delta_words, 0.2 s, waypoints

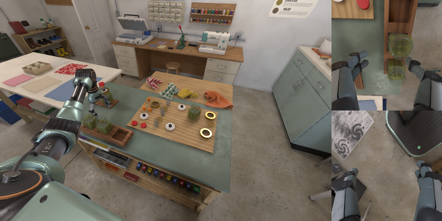R 281 949 -193, -2 98 -18, -50 14 85, 126, tips 0 -75 146, 12 74 147, -12 74 147. L -393 555 585, 0 100 0, -38 0 -92, 84, tips 0 51 145, 12 -50 147, -12 -50 147. Base. Camera 1588, 0 69 72, 100 0 0

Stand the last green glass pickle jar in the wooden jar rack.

R away 1 tipaway 0t500500500i500500500m500500500 L down 1 away 1 tipaway 0 open 1t500500500i500499500m500500500 B500500500
